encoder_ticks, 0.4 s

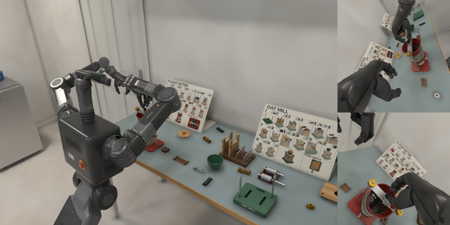R joints 118 3 -88 93 -105 83 -103, 450 127 277, 5 -1 -100, 96 26 4, 12, tips 15 34 125, 23 62 125, 6 61 125, -10 40 66, -21 39 59. L joints 134 69 -109 91 124 -77 -33, 456 345 306, 0 0 -100, -56 83 0, 36, tips 15 -21 125, 24 -72 126, 6 -72 125, -10 -40 66, -21 -39 60. Torso joints 262. Base. Camera -492 -1056 991, 62 64 -46, 70 -71 -6
3386,2078,1044,3104,856,2994,879,12,15,34,125,23,62,125,6,61,125,-10,40,66,-21,39,59,3575,2834,805,3079,3463,1167,1668,36,15,-21,125,24,-72,126,6,-72,125,-10,-40,66,-21,-39,60,262,0,0,2048

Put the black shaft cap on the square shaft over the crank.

3383,2079,1042,3108,853,2992,882,0,15,42,125,23,54,125,6,53,125,-10,40,65,-21,39,59,3575,2834,805,3079,3463,1167,1668,36,15,-21,125,24,-71,126,6,-72,125,-10,-40,66,-21,-39,59,262,0,0,2048
